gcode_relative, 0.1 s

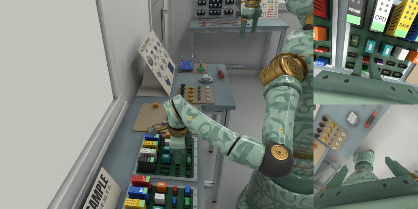R 393 -123 304, 0 0 -100, 0 -100 0, 110. L 275 558 30, 1 0 -100, 60 -80 0, 19. Base. Camera -103 999 621, 62 -58 -53, -71 -70 -6

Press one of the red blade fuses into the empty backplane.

T2 G91 G1 X0.9 Y-0.4 Z-3.4 A0.0 B0.0 C0.0 S0.0
